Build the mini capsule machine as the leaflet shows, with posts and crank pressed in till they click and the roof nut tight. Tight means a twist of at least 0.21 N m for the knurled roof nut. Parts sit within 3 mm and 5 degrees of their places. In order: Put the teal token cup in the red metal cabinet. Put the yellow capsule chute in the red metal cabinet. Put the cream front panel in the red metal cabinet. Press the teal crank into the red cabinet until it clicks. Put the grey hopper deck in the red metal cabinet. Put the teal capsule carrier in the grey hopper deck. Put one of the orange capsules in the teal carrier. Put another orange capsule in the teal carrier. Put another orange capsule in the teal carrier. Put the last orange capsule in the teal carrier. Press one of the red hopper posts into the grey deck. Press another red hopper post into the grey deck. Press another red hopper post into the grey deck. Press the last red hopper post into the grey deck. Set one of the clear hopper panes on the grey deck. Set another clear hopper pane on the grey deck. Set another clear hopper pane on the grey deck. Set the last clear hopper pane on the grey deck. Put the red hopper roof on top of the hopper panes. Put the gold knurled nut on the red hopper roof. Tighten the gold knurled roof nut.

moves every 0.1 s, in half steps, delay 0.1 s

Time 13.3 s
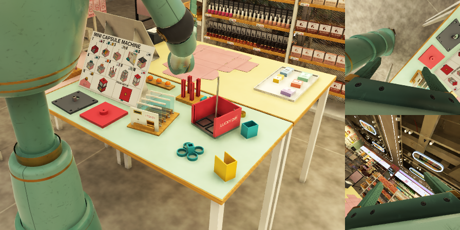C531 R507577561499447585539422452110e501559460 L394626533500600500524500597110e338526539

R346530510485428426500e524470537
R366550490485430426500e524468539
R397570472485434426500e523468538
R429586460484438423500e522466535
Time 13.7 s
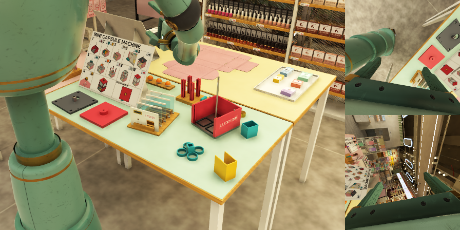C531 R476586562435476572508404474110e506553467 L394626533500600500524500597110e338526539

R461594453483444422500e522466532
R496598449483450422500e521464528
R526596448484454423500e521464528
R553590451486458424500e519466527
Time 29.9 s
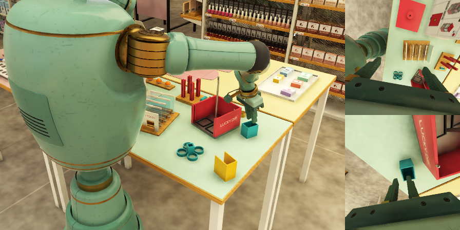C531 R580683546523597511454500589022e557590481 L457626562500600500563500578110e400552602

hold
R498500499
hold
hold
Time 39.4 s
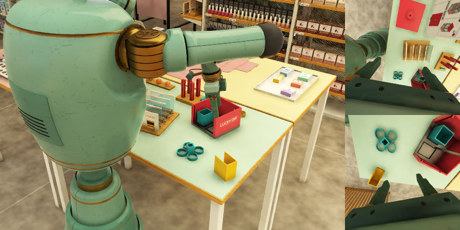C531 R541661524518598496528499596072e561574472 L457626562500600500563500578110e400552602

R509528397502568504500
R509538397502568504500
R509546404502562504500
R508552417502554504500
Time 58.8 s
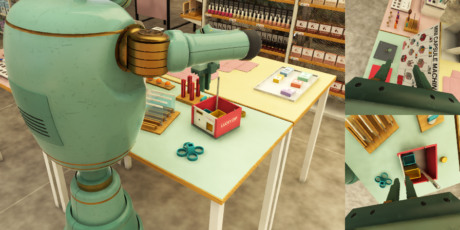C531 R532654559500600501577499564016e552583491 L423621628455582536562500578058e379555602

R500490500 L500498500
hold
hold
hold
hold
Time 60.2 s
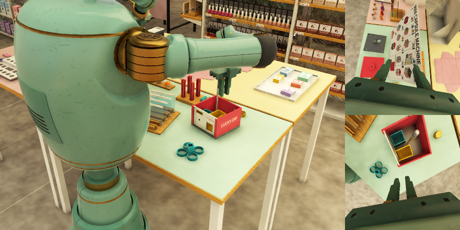C531 R551652540500600500587500549016e559581472 L457621628462582543576501565058e405555610

B514487424
B515486422
B515486422
B514486422
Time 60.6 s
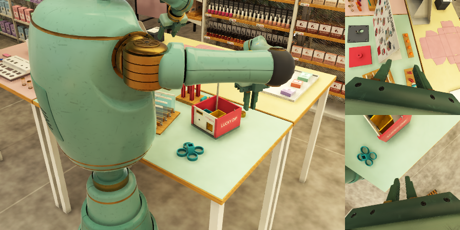C531 R570652512500600500596500528016e562581445 L498621619473582551589501546058e443555613

B513487424
B513488430
B512488435
B511490443
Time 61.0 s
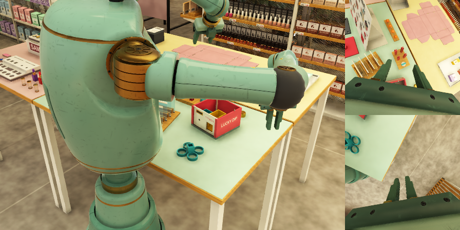C531 R581652481500600500600500506016e558581417 L535621601485582555597501526058e480555608

B510492450
B507493461
B505495472
B503497483
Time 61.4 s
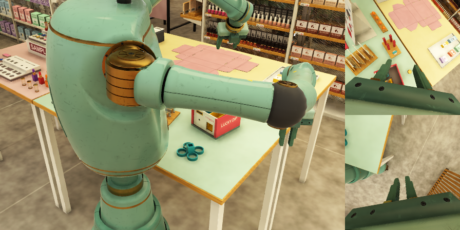C531 R585652461500600500600500492016e553581400 L556621586492582557599501512058e504555600

hold
hold
hold
hold
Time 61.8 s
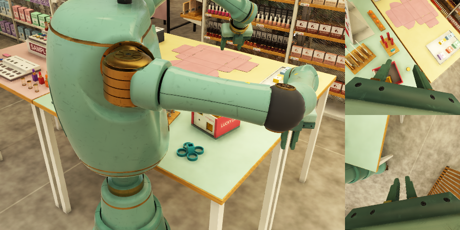C531 R585652459500600500600500490016e551581396 L558621584494582557599501510058e509555598

hold
L496510505500496500500
L491526513500490500500
L486554525500480500500
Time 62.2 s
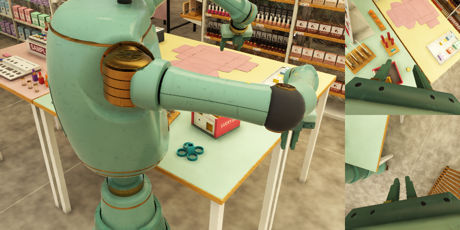C531 R585652458500600500600500490016e551581396 L558622585492582557599501512058e509555598

L483578535500470500500
L480588541500466500500
L479592543498466499500e499560510
L478594544500466497500e495566512
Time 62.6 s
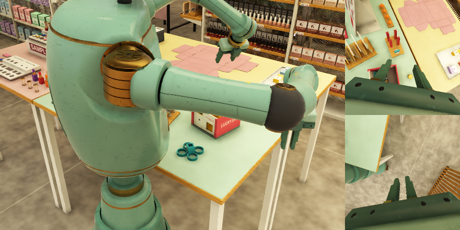C531 R585652459500600500600500490016e551581396 L554639593480582554594501534058e510563599

L478594544501466498500e498560506
L479594543500466500500
L480596541498466499500
L482594542500466497500
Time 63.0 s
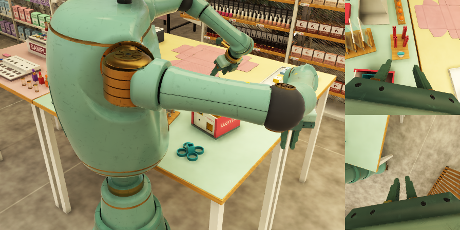C531 R585652459500600500600500490016e551581396 L549660602466581547582501558058e510576600

L482592542500466497500
L482586540500470497500
L481576534500478497500
L483552523500488497500
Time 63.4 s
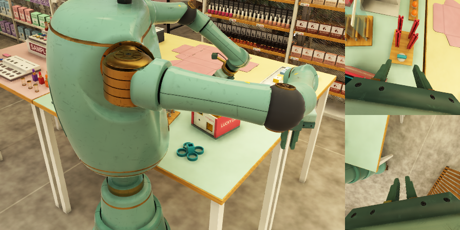C531 R585652459500600500600500490016e551581396 L545680611456582537565501576058e513589597

L488530511
L493514505
L496506502500500500500
L499502502
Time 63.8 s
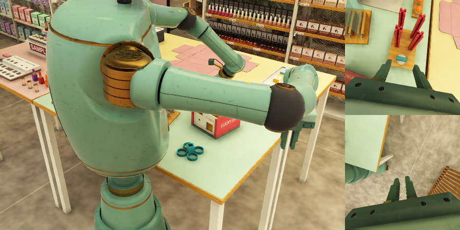C531 R585652459500600500600500490016e551581396 L543686614455582536563500578058e512594595

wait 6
L498498499
hold
hold
hold
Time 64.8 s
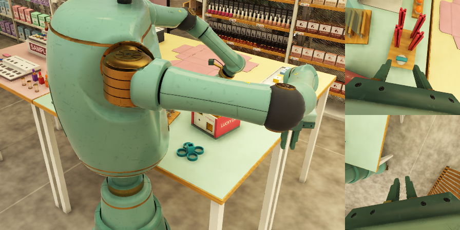C531 R585652459500600500600500490016e551581396 L543686614455582536563500578058e512594595

L492512503
L482524508
L478534513
L476538516
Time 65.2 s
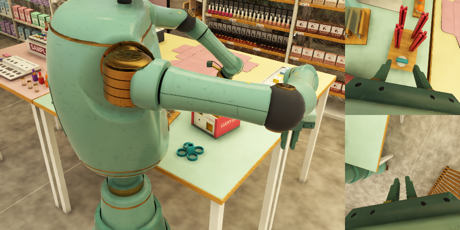C531 R585652459500600500600500490016e551581396 L540690615455582536563500578058e512596595

L481532513
L487524510
L493512505
hold
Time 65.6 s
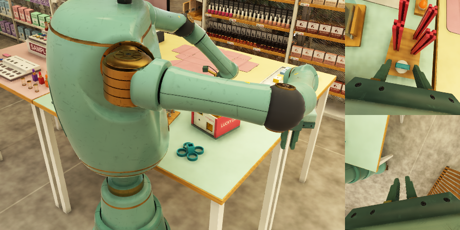C531 R585652459500600500600500490016e551581396 L537697618455582536563500578058e510600595

hold
L498500499500500500460
L498500499500500500460
L498500499500500500460
L500498500500500500463
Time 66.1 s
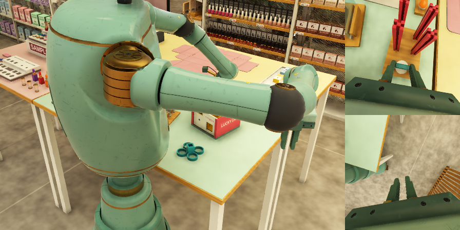C531 R585652459500600500600500490016e551581396 L537697618455582536563500578037e510601594

L500496500
L500486500
L498476499
L497470500e497472513
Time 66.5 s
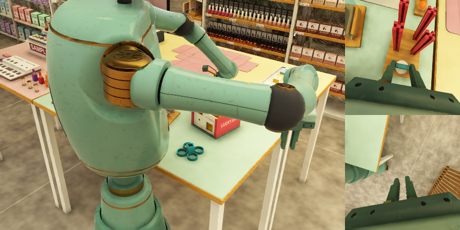C531 R585652459500600500600500490016e551581396 L537695618455582536563500578037e510600595

L497470500500498500500
L500480500
hold
hold
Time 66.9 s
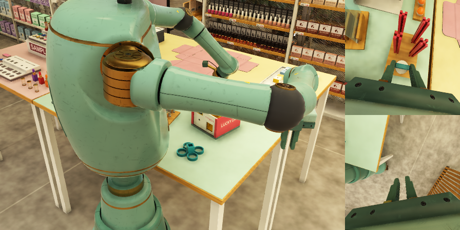C531 R585652459500600500600500490016e551581396 L537690618455582536562500578037e509595598

hold
R490498497 L505486491494500492500
R477498493 L511472481486500483500
R455498488 L522452466475500471500
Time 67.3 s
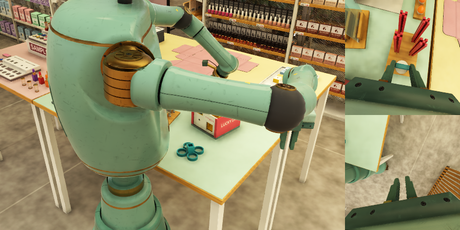C531 R583652458500600500599500490016e551581396 L538688617459585533562500578037e508594599

R442498484 L531436452466500460500
R449498485 L537424445460500452500
R465500491 L538424443459500449500
R483500496 L540434442458500448500
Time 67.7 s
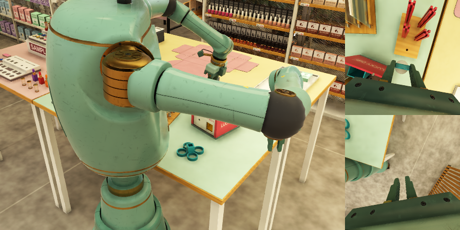C531 R573652455501600500600499490016e549581389 L544675606487599510563500578037e493584609

L541444440457500449500
L541454440457500449500
L541464440457500449500
L540472442458500448500
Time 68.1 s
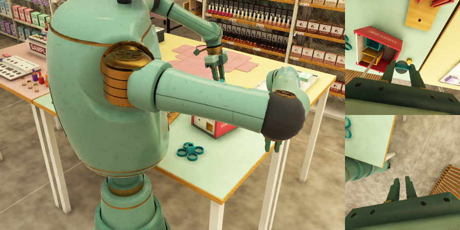C531 R572652455500600500600500490016e549581388 L553664594524595480563501578037e476580614

L538478443458500448500
L535484451461500453500
L531488458467498458500
L522494471475498468500
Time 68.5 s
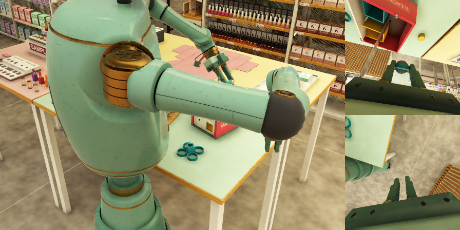C531 R572652455500600500600500490016e549581388 L561659582554571455563501577037e471582615

L516498482483498477500
L509498489490500487500
hold
hold
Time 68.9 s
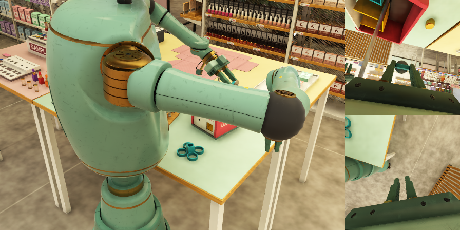C531 R572652455500600500600500490016e549581388 L564659578564557448563500578037e471585614

hold
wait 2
B500500501
B499498509
B498494523
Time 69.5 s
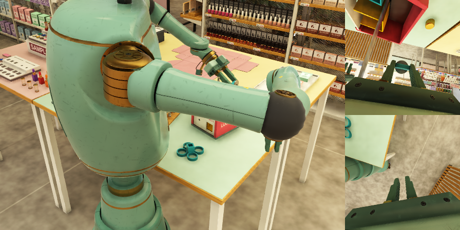C531 R572652455500600500600500490016e549581388 L564659579564557448563500578037e470586614

B497490537
B497488550
B496485560
B495483567
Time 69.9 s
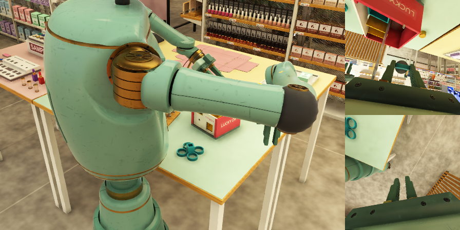C531 R573652465500600500600500503016e557581394 L549659586570557457552500585037e455586611

B495482572
B495482573
B495483572
B496484566
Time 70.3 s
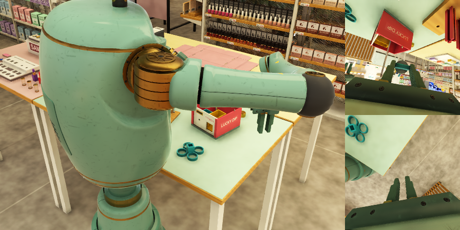C531 R571652482500600500597500524016e571581409 L522659595577557473533500594037e426586599

B496486558
B496488547
B497491535
B498495520
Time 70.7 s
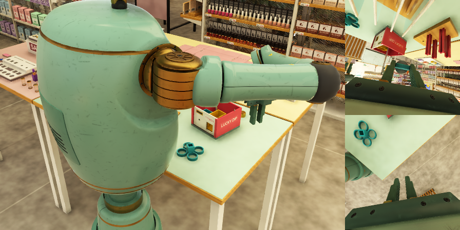C531 R568652494500600500592500540016e580581423 L501659598581557486517500599037e403586585

L500500500
hold
hold
hold
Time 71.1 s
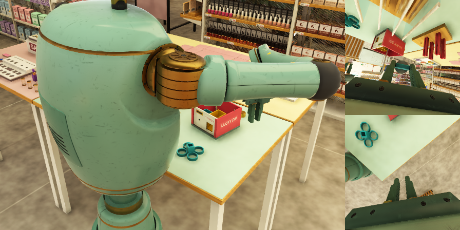C531 R567652496500600500591500542016e581581426 L498659598581557488515500599037e399586581

L502502494500498500500
L506508487500492500500
L517526465500482500500
L527540444500470500500
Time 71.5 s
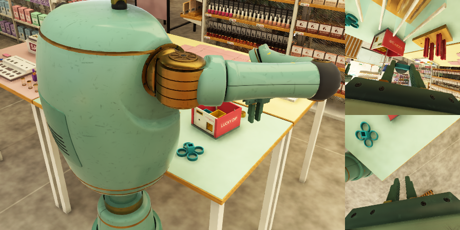C531 R567652496500600500591500542016e581581426 L499660596582557491510500599037e399586581

L534538429500460500500e523530504
L537528424500458500500
L533512434501464498500
L523508449502472501500
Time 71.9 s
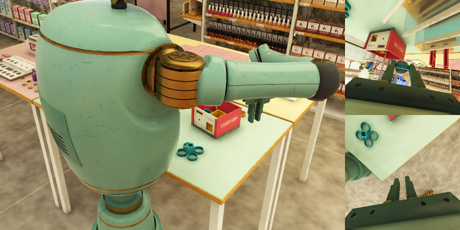C531 R567652496500600500591500542016e581581426 L507668581581557514483501598037e404592582

L522506453502474501500
L522510450500472500500
L527530441500466500500
L529552433500462500500
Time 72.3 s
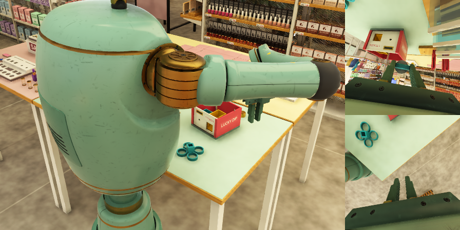C531 R567652496500600500591500542016e581581426 L512670570576557531463500593037e413600583

L525574437502464501500
L520586449500472500500
L520580464500478500500
L523564480500484500500
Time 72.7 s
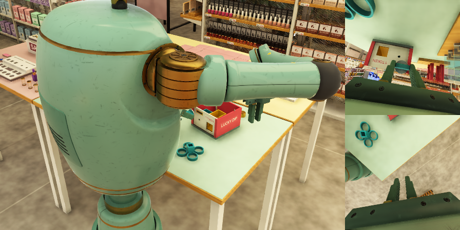C531 R567652496500600500591500542016e581581426 L518687558567557548442500581037e430621575

L522536496500492500500
L519514506
L512502508
L508500507
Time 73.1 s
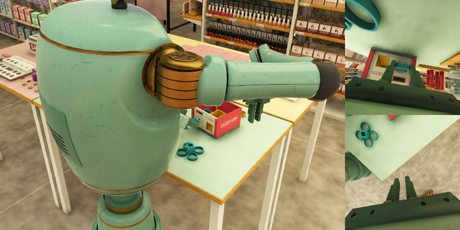C531 R567652496500600500591500542016e581581426 L522694557564557551437500578037e437628569

hold
hold
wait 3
L497498500
hold
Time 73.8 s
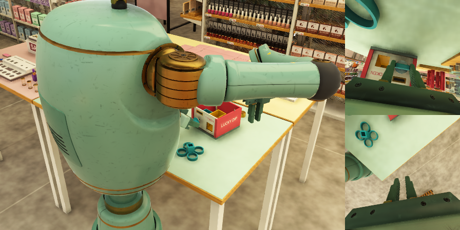C531 R567652496500600500591500542016e581581426 L523694558564557551437500578037e437628569

hold
hold
L503500505499498502500
L508500509
L511498509
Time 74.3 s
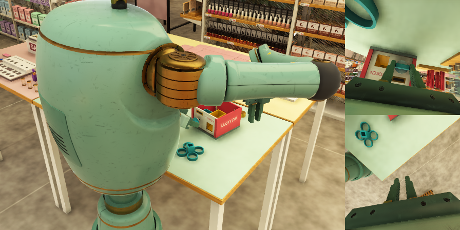C531 R567652496500600500591500542016e581581426 L523694559563558551437500578037e437628569

L511498509
L511500509
L511500509
hold
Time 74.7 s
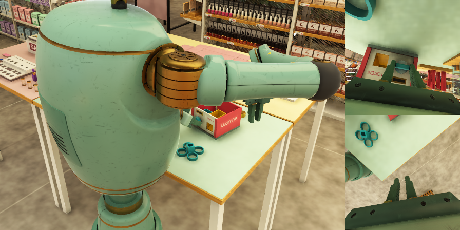C531 R567652496500600500591500542016e581581426 L525694561563558551437500577037e439627569

hold
hold
L506500508
L508500509
hold
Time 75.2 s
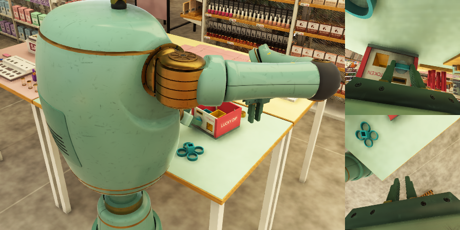C531 R567652495500600500591500542016e581581426 L526694561563558552436500577037e439627569

hold
hold
hold
L509500508501500498515
hold
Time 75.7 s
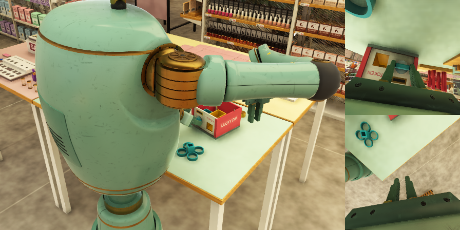C531 R567652495500600500591500542016e581581426 L526694561563558551437500577037e439627569

L506500505500500500500
hold
L498496499
L488486490
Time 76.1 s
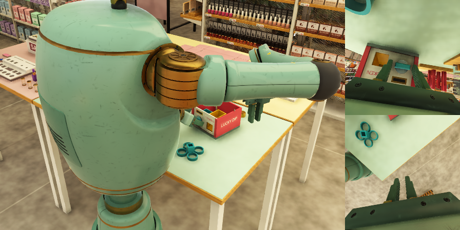C531 R567652495500600500591500542016e581581426 L526693561562558552436500577052e440627569

L470472480499498502500
L454462476499492502500
L445456490496476505500
L437452512489456509500
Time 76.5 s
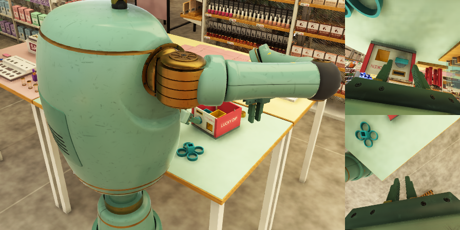C531 R567652496500600500591500542016e581581426 L521688558561559553434500575052e436626571

L431452525484442513490
L430452529481436513500
L430452529481434510500
L430454526479434509500e512468523
